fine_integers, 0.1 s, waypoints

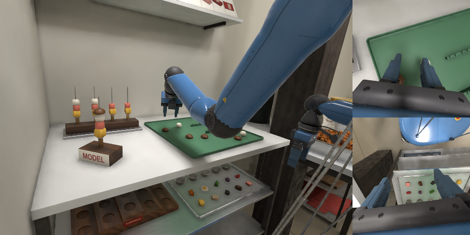R 192 -224 816, 7 0 -100, 0 100 0, 94. L 674 48 921, 48 -32 -82, -56 -83 0, 42. Camera -2 560 1129, 75 -61 -26, -62 -78 6
19193,-22387,81644,-41,30701,1,9400,67414,4844,92079,27176,-8317,8554,4242

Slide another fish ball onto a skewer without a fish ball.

19248,-22393,81605,-29,30635,14,9400,66051,68,88729,27103,-8426,8537,4242
